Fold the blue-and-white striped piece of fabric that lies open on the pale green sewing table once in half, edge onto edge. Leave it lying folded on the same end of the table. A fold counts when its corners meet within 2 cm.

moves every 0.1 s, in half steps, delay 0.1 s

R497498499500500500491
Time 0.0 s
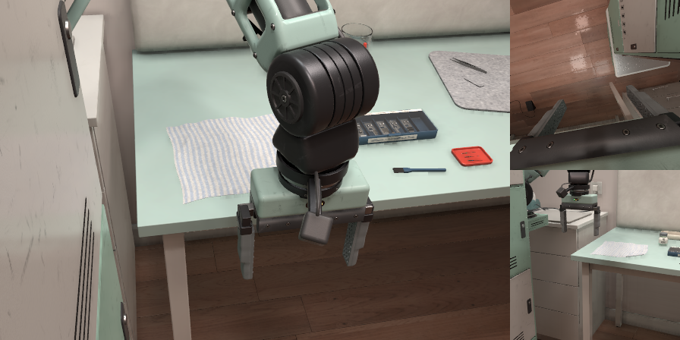C539 R518618349500600500402500480110e471517406

R498504525500512500500
R498516566500530500482
R497524599500542500500
R497526610500548500473
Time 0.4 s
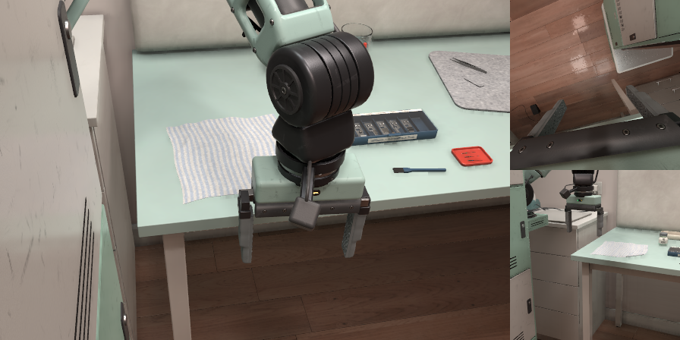C539 R518620357500600500400500492096e469519411

R497524610500550500500
R497526608502548499491
R497526608502548499500
R497526608502548499491
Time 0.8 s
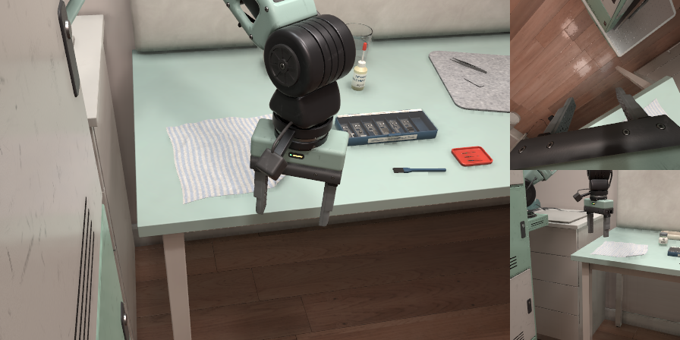C539 R518626379500600500404500526074e461528427

R497524608500548500500
R498524607500548500491
R498526607502548499500
R498528606502548499492
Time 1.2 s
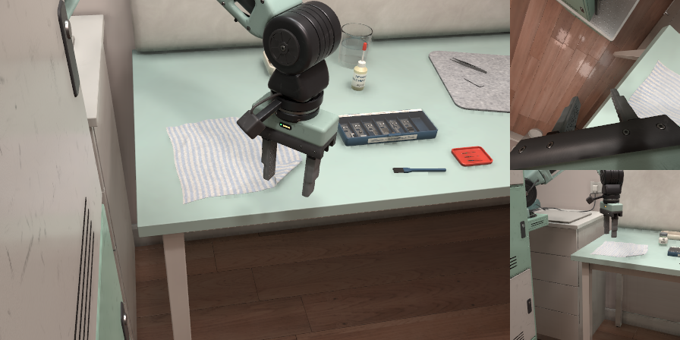C539 R518631401500600499418500557056e451538440

R496530606502548499500
R498534606500546500492
R498540601502542499500
R498546601502536499493
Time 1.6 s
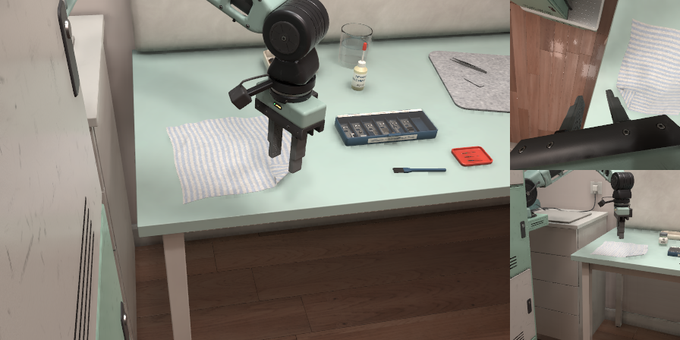C539 R518638423500600499440501580040e443548449

R496550597502534499500
R498550597502532499493
R498554597502532499500
R497554595500532500500
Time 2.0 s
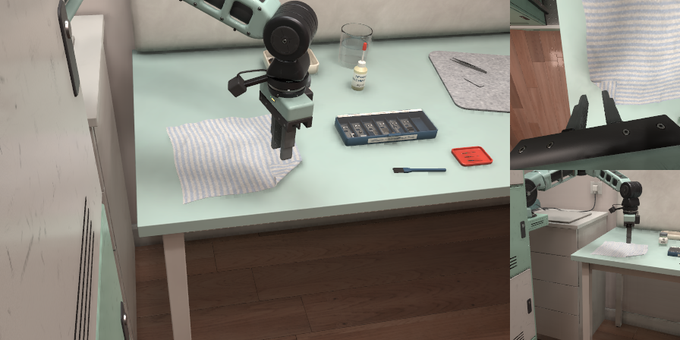C539 R517650445500600499463501593026e437562455

R498542571500524500500
R499518533502512499500
R501502506
hold
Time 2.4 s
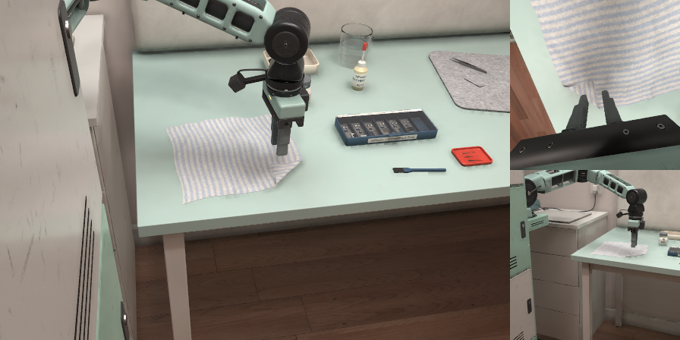C539 R517655455500600499474501596026e437568457

hold
R498496496
hold
R498510496
R497532493503502501500
R496542491
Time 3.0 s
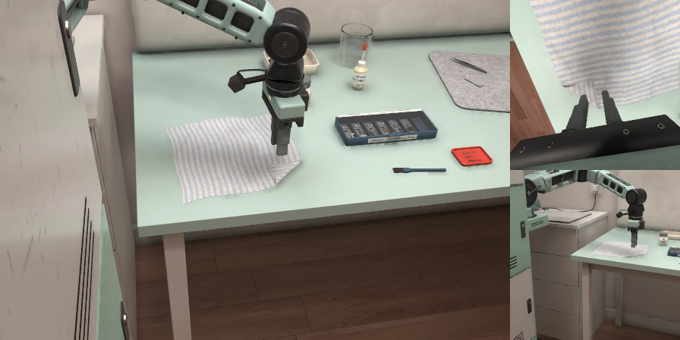C539 R517656455500600500473500596026e437568457

R497536493
R498526496502500499500
R498522496
R497514497
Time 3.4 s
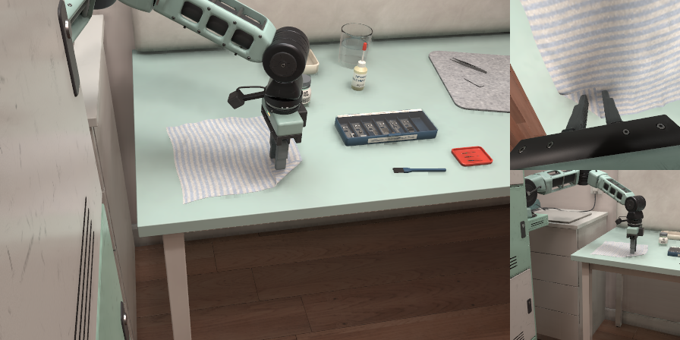C539 R517664454500600501474499597026e439572457

hold
R497504499
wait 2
R498504496501500502492
R499504494501500502490
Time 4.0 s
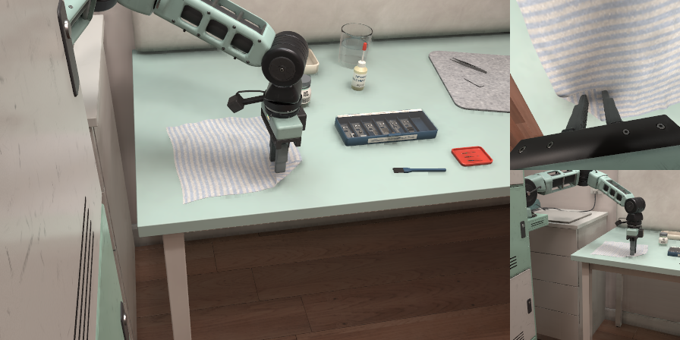C539 R517665454500600501474499597026e439573457

R501504491503500501500
R500504489
R499504492503500501492
R501504491503500501500
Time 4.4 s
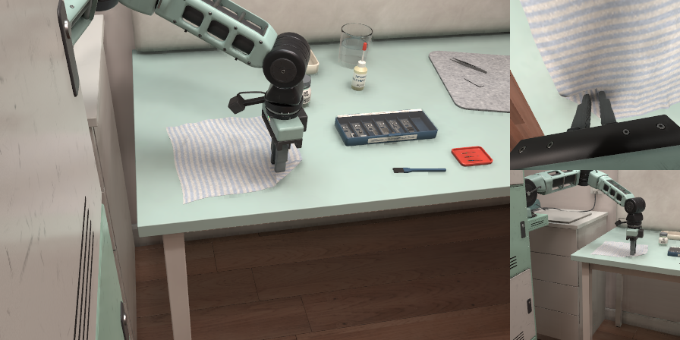C539 R517665453499600502474498597016e440572457

R499504494504500500497
R501504491504500500500
hold
R499502494501498502500
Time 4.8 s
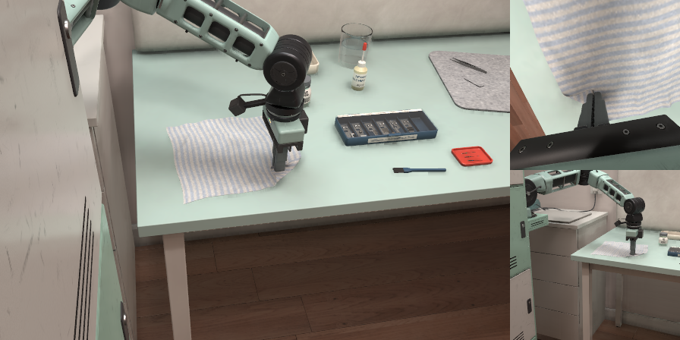C539 R518665452499600504474496597002e441571457

R501496493498484501500
R507488491497470499500
R510480489497462497500
R513476490497460497500
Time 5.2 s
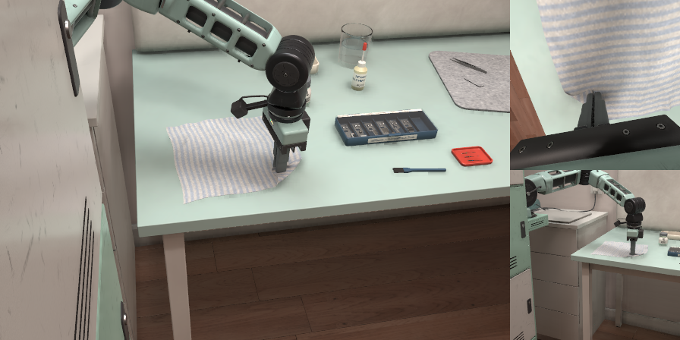C539 R518664451499600503465496593002e442571456

R512476488497458499500
R513478490497458499500
R510478489497460499500
R509480492497464497500
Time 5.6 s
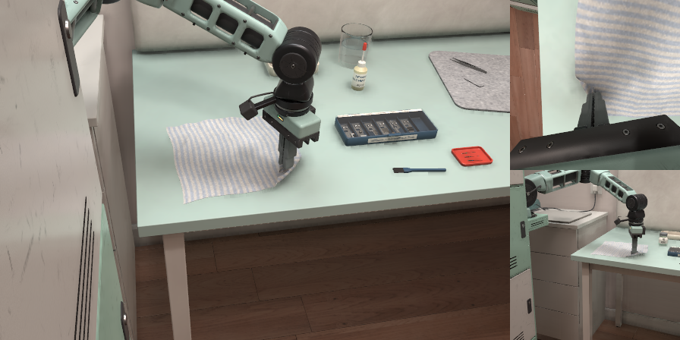C539 R521660449499600501437499577002e444568455

R506486493499476498500
hold
R498496496
hold
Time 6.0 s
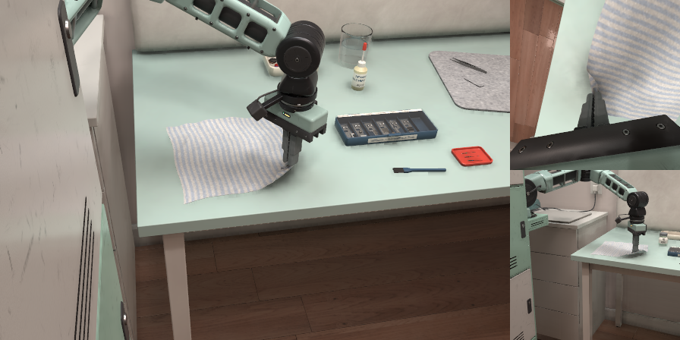C539 R523658448500600500426500568002e444566455

hold
hold
hold
R497496499
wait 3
R504498494500484500500
R510500489500468500500
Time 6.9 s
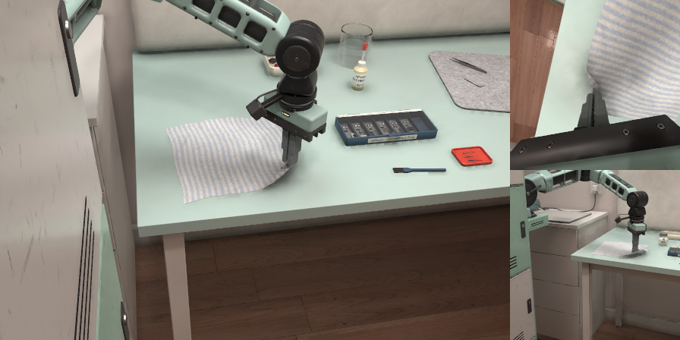C539 R522657448500600500427500568002e444566455

R512502488500460500500
R512504488500458500500
R512504488500458500500
R514502487500458500500
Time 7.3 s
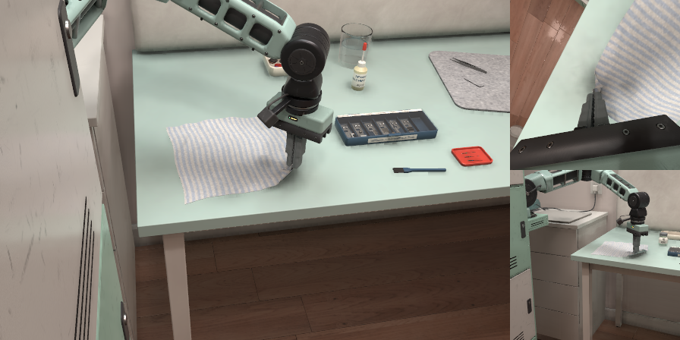C539 R525658446500600500412500548002e447566454

R514502487501458497500
R512502488501458497500
R510502489500460500500
R508498488500460500500
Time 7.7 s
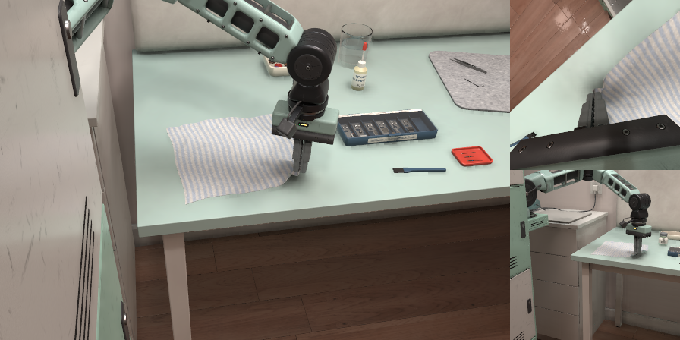C539 R527659444500600500402500520002e450565453

R488480488500460500500
R463458485500458500500
R448444485500458500500
R445444484500462500500
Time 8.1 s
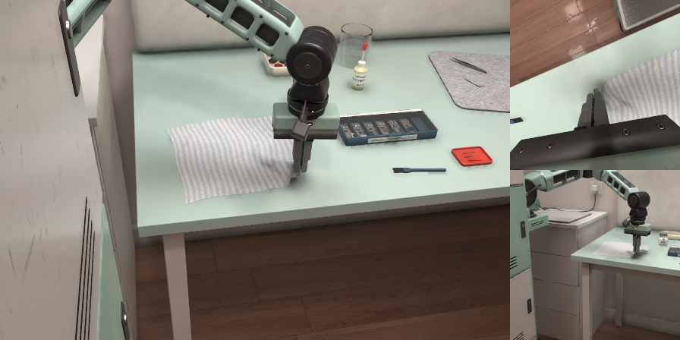C539 R524655441500600500401500488002e447557451

R439442485500472500500
R432442484500484500500e434450489
R429440481498492501500
R424442481
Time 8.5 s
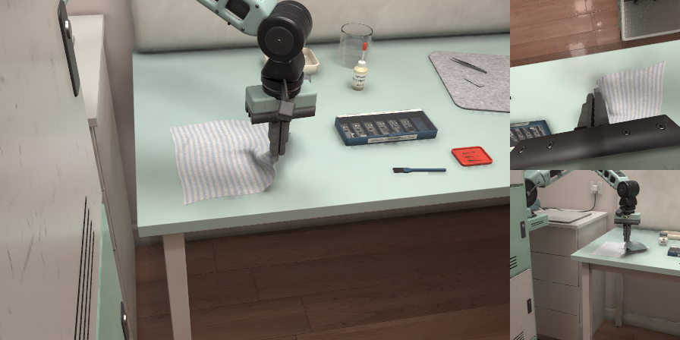C539 R514645439501600501404501472002e437548450

R417454479
R414474478
R419504478
R426530480
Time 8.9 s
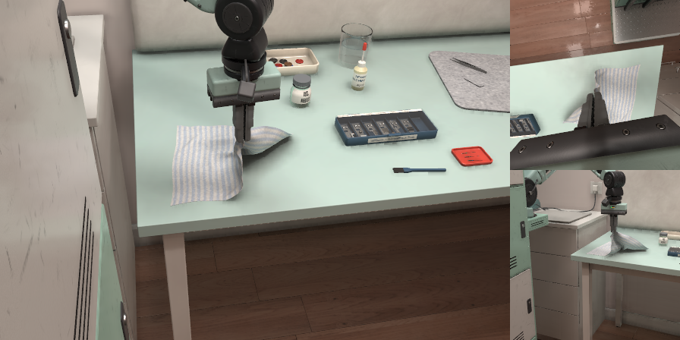C539 R498636435501600500404500470002e422539446

R433554481
R436564484
R439568485
R443564485
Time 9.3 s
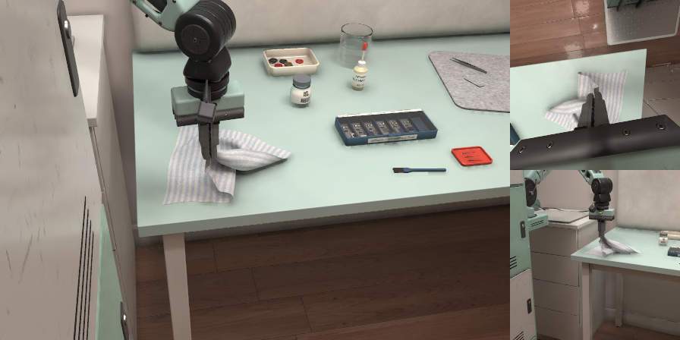C539 R484645432500600500404500470002e414540445

R465540489
R484514494
hold
R499498498
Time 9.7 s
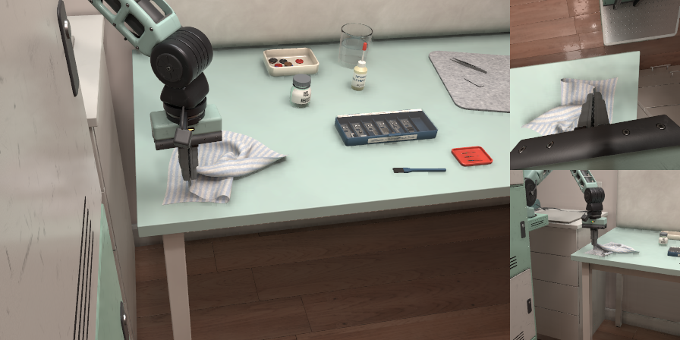C539 R476654430500600500404500470002e411544447

hold
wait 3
R484510494502512499500
R468522487502524499500
R459528485500530500500e474520505
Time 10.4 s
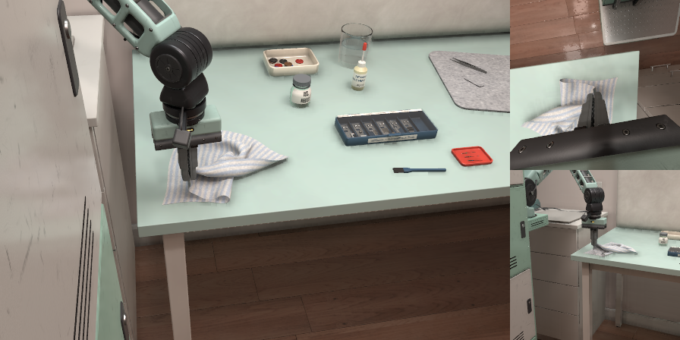C539 R474656429500600500403500475002e409544447

R461526486500528500500
R475516491500518500500
hold
hold
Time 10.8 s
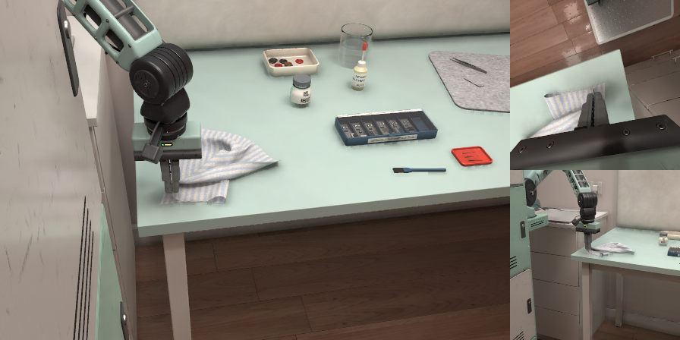C539 R468660427501600500400501491002e406547448

hold
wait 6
R488508498
R480516498
R477518497
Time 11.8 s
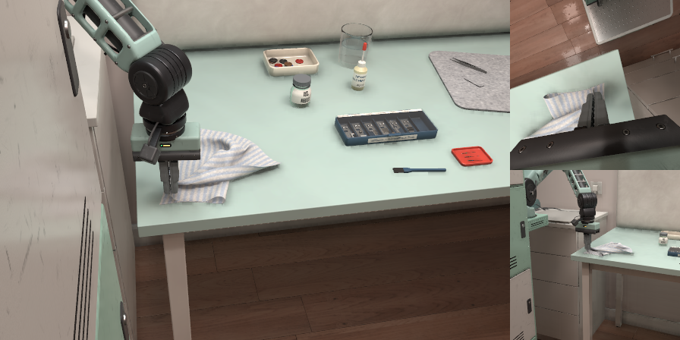C539 R468661427500600500400500491002e406547448

R481514497500500500511
R488508497
R495502498
hold
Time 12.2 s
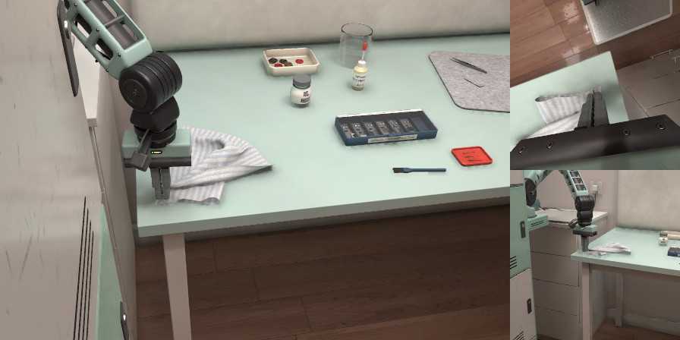C539 R464664427500600500400500491002e403549448

hold
hold
R499498498500500500506
R495498498
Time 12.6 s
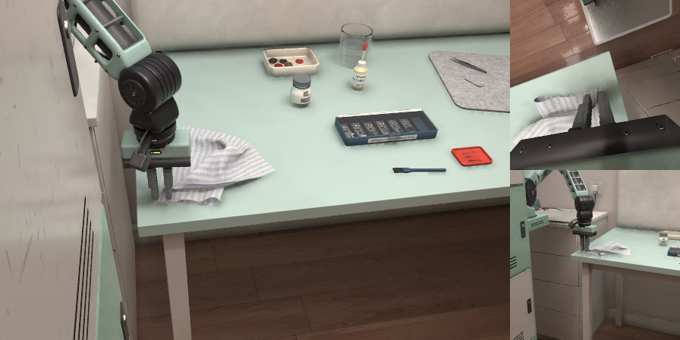C539 R464664427500600500400500491013e403549448

R493498499500500500505
R490496498
R492496497
R495496498
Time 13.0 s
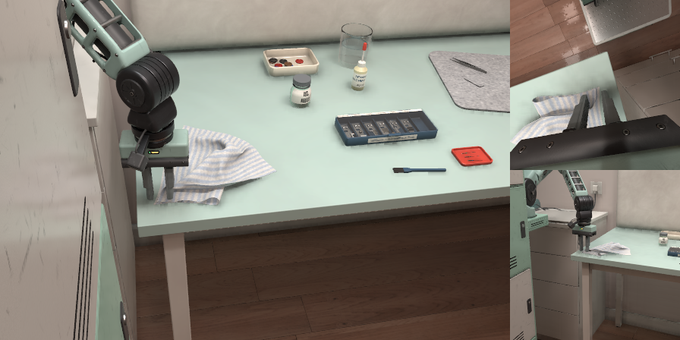C539 R463664427500600500400500491024e402549448

hold
hold
hold
R495468498
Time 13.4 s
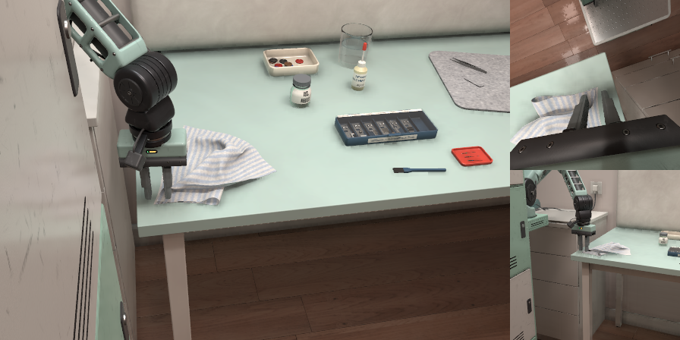C539 R462664427500600500400500491024e402548448

R496442500e481448467
R509434507502502499500e490448467
R533448516500504500503e511468484
R564462531500508500500e537490504
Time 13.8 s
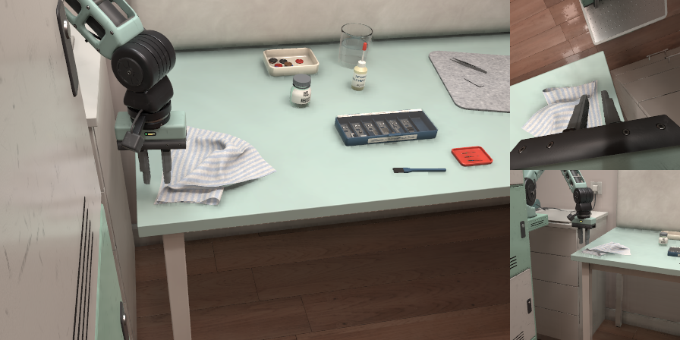C539 R463654428500600500400500492024e399541443

R585472542500510500505e554510520
R596478546500510500500e563518525
R599480549500510500506e570526526
R599488549500512500500
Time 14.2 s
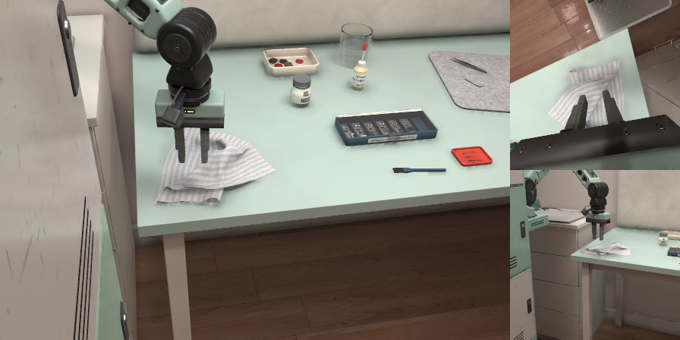C539 R480648436500600500400500498030e409541445

R599494549502512499500
R597504548502512499500
R598510549502510499500
R598512549500510500500
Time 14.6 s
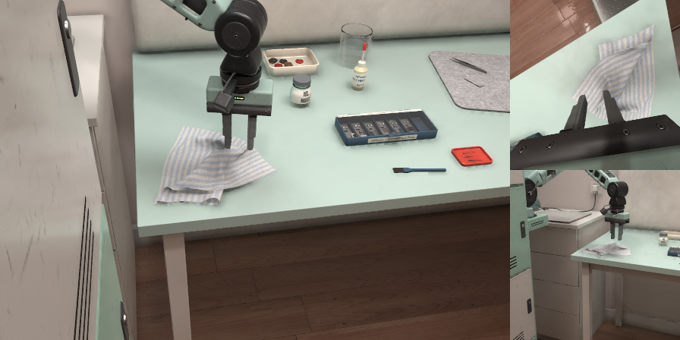C539 R500648447500600500400500506030e423548450

R592510547502510499500
R560506528502508499500
hold
R500498500
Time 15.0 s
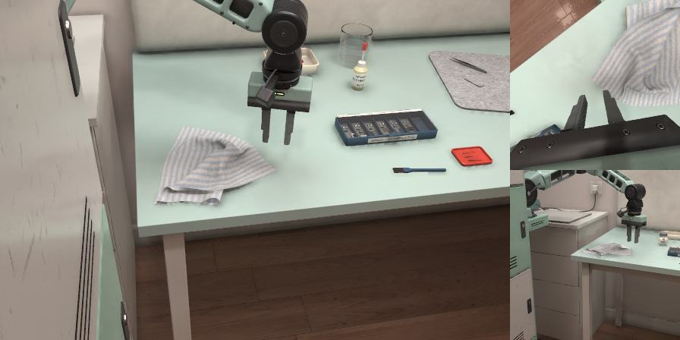C539 R516650454499600500401500512030e438557453

hold
hold
R494526487500504500500
R490552476500506500500
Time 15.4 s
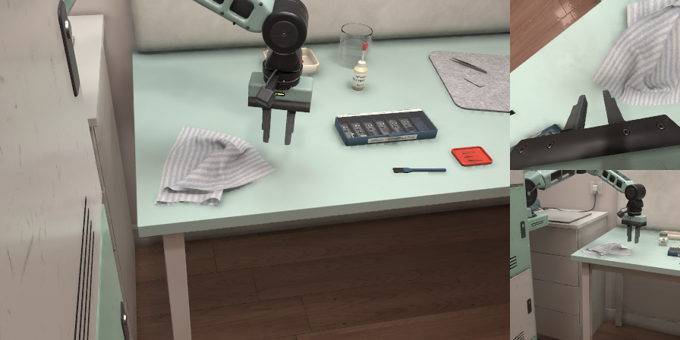C539 R516651454500600500401500513030e438557453

R488564472500508500500
R490554478500506500500
R494544487
R497530493500502500495
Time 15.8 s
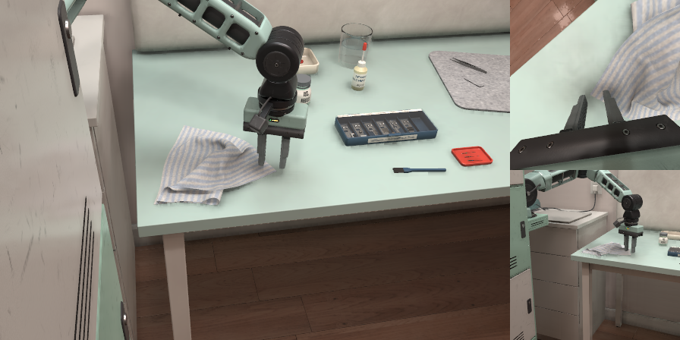C539 R514663450499600500402499517030e440562455

R497516497
R494504501502500499490
R491504499
R491504499499500498492
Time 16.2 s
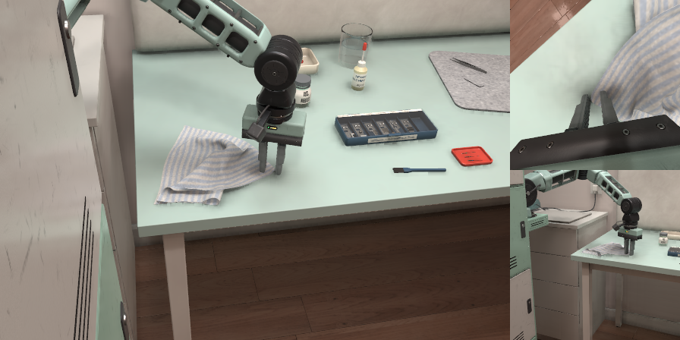C539 R514665450500600500402499518020e440564455

R491504499
R491504499500500500497
R491504499
R491504499500500500497
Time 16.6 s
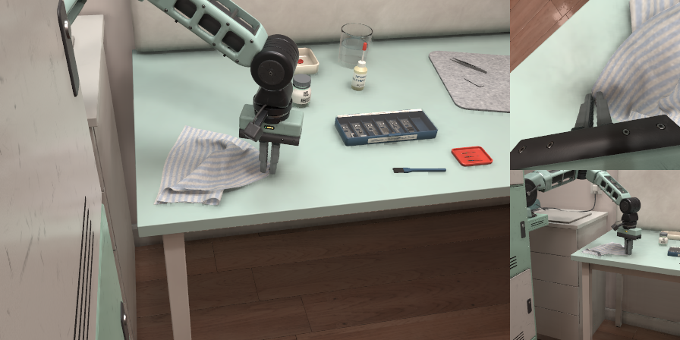C539 R512665450500600500402500518008e439564455

R489504500
hold
R494504501
hold
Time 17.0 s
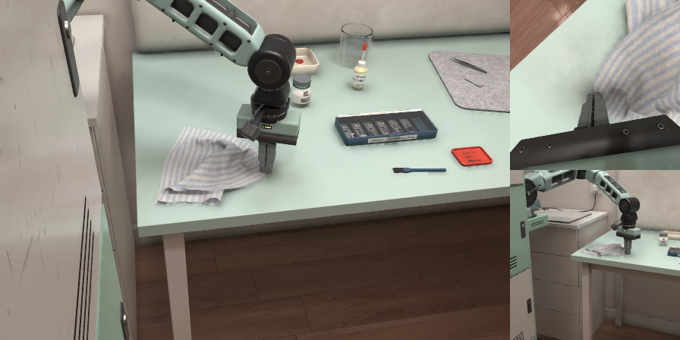C539 R511665450500600500402500518002e438563455

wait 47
R494500501
R483482507500504500500
R472458516500512500500
R463440525500518500500
R456438530500520500500
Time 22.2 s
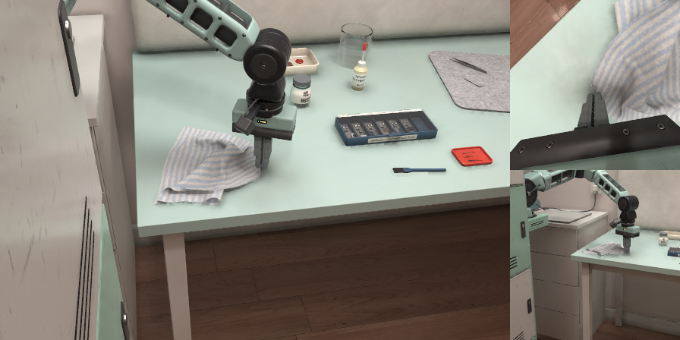C539 R508660452500600500403500523002e432559455

R448436536500524500500
R441438541500528500500
R437440545500530500500
R433448546500530500500
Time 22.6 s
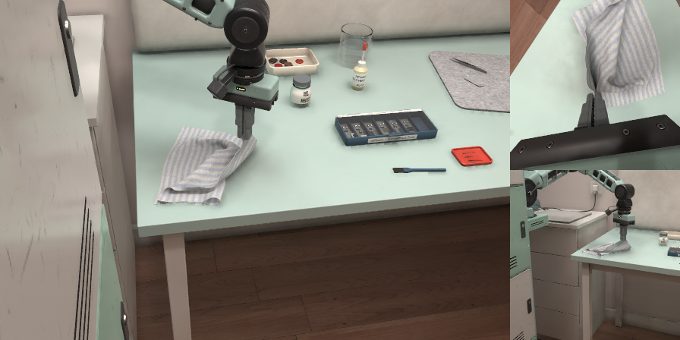C539 R499650459500600500407500537002e422554453

R433474546500532500500
R433506546500534500500
R438534544500532500500
R441550541501528502500
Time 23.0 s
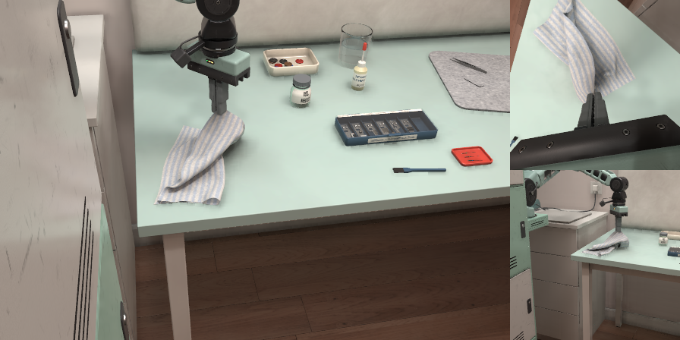C539 R486644469500600499418501557002e408553451

R447556538503526501500
R450554535502524499500
R466534521500516500500
R485512506
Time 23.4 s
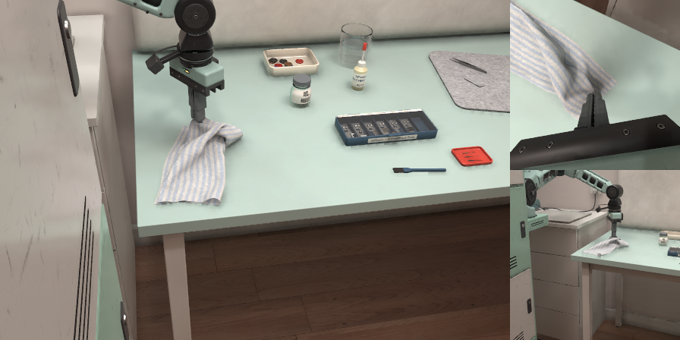C539 R475655477500600500430500572002e401562453

hold
R501498497502500499500
hold
hold
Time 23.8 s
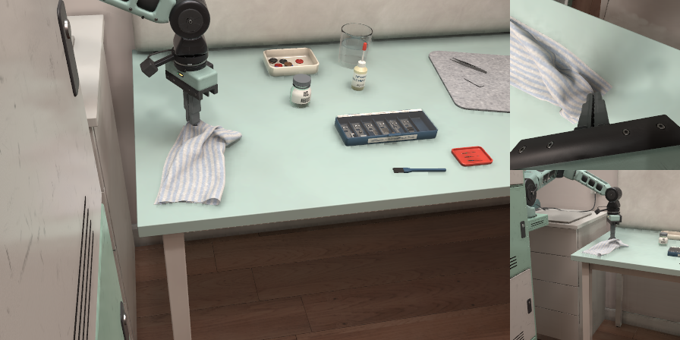C539 R473657478500600500432500574002e400563453

R481514512
R467530525
R472526521
hold
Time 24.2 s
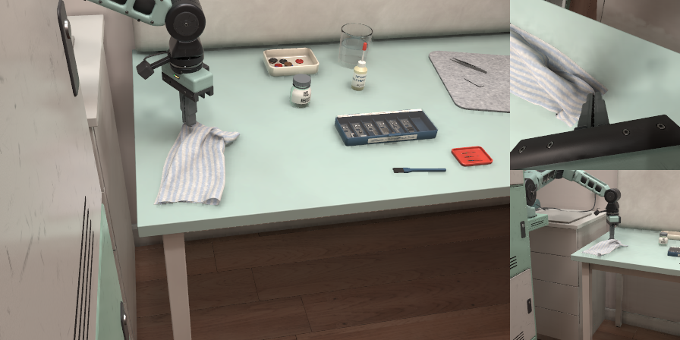C539 R470660481500600500432500573002e398565453

hold
hold
hold
R494508502
R492518506500500500511
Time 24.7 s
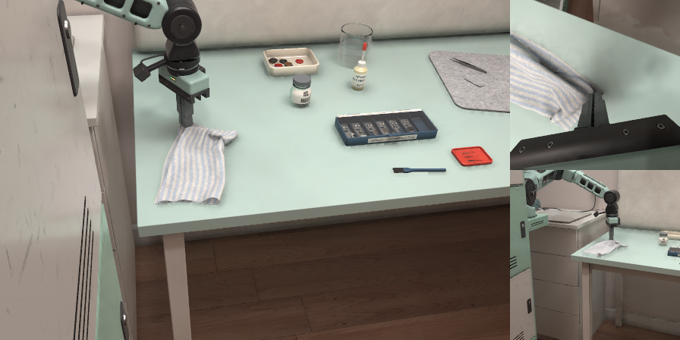C539 R469661482500600500432500574002e397566453

R492516506
hold
hold
R499498498500500500506
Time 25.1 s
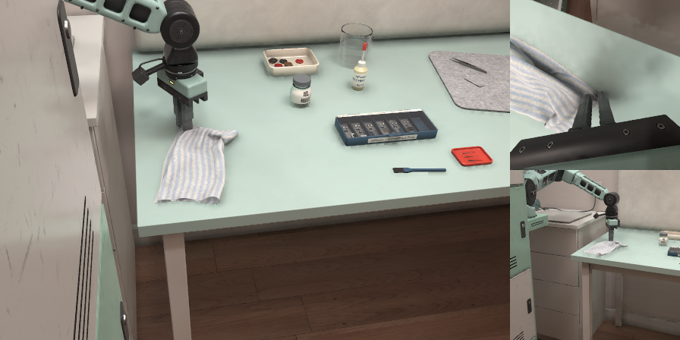C539 R468664483500600500432500574013e397568453

R498498501
R495496504500500500505
R493494505
R493494503
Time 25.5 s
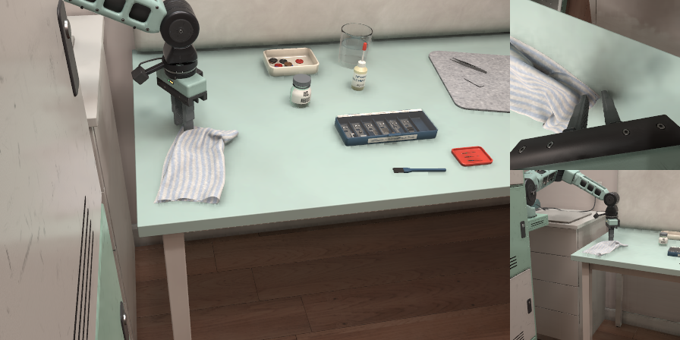C539 R467664484500600500432500574024e397568453

hold
hold
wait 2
R498472501
R494446502500500500503
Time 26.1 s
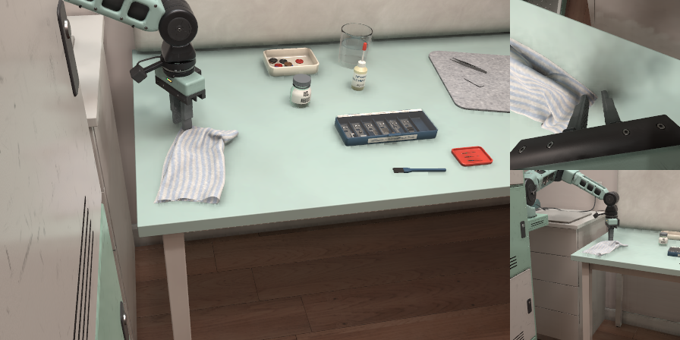C539 R466664484500600500432500574024e396568453

R494428502
R494426496500500500521
R495418489
R495412478500500500539
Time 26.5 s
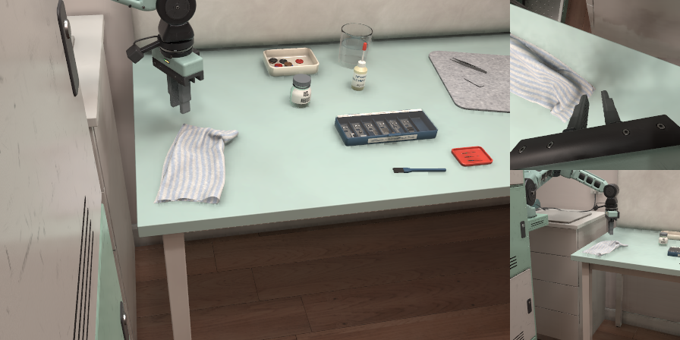C539 R466652485500600500432500574024e394560450

R495412467
R491418458500500500517
R484430442
R478446433
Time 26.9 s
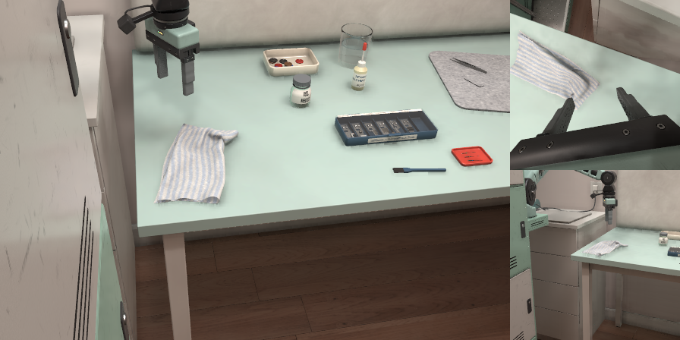C539 R465635479500600500432500574080e391549445

R483468451
R492488477
hold
hold
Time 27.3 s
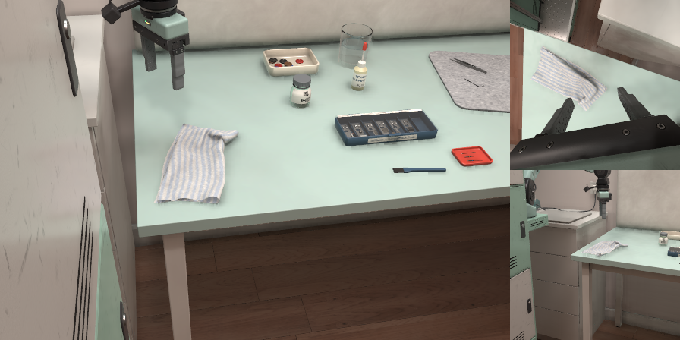C539 R461628470500600500432500574080e386543439

hold
hold
hold
hold
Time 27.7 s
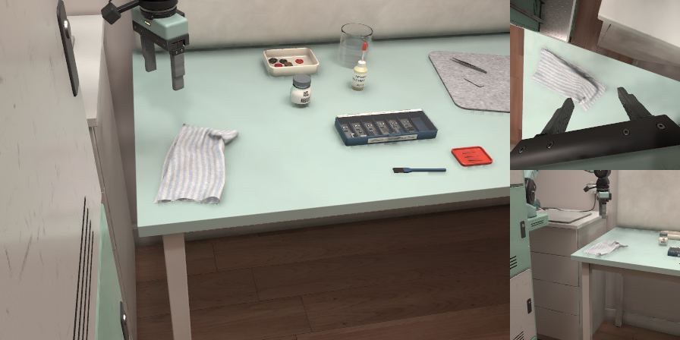C539 R461628470500600500432500574080e386543439

hold
hold
hold
hold
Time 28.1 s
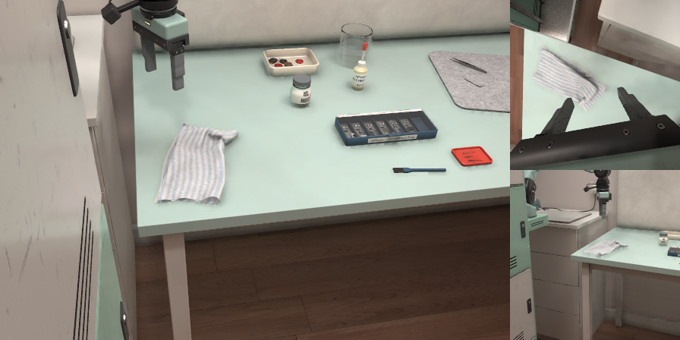C539 R461628470500600500432500574080e386543439

done
